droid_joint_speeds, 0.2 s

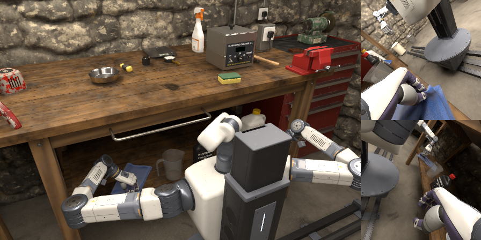R joints 81 137 -71 136 135 -76 -63, 198 -394 621, 0 -2 -100, 50 87 -1, 30, tips 15 24 125, 21 70 126, 4 69 125, -13 70 121, -28 72 109. L joints 71 68 -79 98 124 -83 -91, 427 292 478, -4 -8 -100, 43 90 -9, 0, tips 15 -37 126, 21 -52 126, 4 -51 127, -13 -47 122, -28 -49 109. Torso joints 244. Base. Camera -574 456 1477, 79 -35 -50, -41 -91 -2

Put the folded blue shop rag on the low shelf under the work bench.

[0.00, 0.00, 0.00, 0.00, 0.00, 0.00, 0.00, 0.69, 0.000, 0.000, 0.000, 0.000, 0.000, 0.000, 0.000, 0.000, 0.000, 0.000, 0.000, 0.000, 0.000, 0.000, 0.000, 0.08, 0.08, 0.07, 0.05, 0.05, -0.12, 0.06, 1.00, 0.000, 0.000, 0.000, 0.000, 0.000, 0.000, 0.000, 0.000, 0.000, 0.000, 0.000, 0.000, 0.000, 0.000, 0.000, 0.000, 0.000, 0.000, 0.00]
